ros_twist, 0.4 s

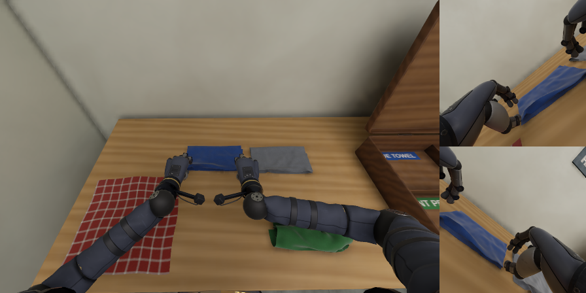R 513 -76 78, 54 1 -84, 84 6 54, 22, tips 15 29 125, 23 65 125, 6 66 125, -10 40 66, -22 39 60. L 518 126 78, 54 -5 -84, -83 11 -54, 22, tips 15 -28 124, 24 -65 126, 7 -65 125, -10 -40 66, -21 -39 59. Base. Head 0 50. Camera 127 0 670, 64 0 -77, 0 -100 0

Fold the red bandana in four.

right_twist: {linear: {x: -0.065, y: -0.008, z: 0.005}, angular: {x: 0.07, y: 0.26, z: -0.29}}
right_gripper: {position: 0.056}
right_thumb: {thumb_x: 0.000, thumb_y: -0.043, thumb_z: 0.001}
right_index: {index_x: 0.000, index_y: 0.042, index_z: 0.000}
right_middle: {middle_x: 0.000, middle_y: 0.041, middle_z: 0.000}
right_ring: {ring_x: 0.000, ring_y: 0.000, ring_z: 0.000}
right_little: {little_x: 0.000, little_y: 0.000, little_z: 0.000}
left_twist: {linear: {x: 0.023, y: 0.003, z: 0.005}, angular: {x: 0.11, y: 0.23, z: -0.36}}
left_gripper: {position: 0.056}
left_thumb: {thumb_x: 0.001, thumb_y: 0.040, thumb_z: 0.000}
left_index: {index_x: -0.001, index_y: -0.042, index_z: -0.001}
left_middle: {middle_x: 0.000, middle_y: -0.042, middle_z: 0.000}
left_ring: {ring_x: 0.000, ring_y: 0.000, ring_z: 0.000}
left_little: {little_x: 0.000, little_y: 0.000, little_z: 0.000}
cmd_vel: {linear: {x: 0.000, y: 0.000}, angular: {z: 0.000}}
head: {pan: 0.00, tilt: 0.00}
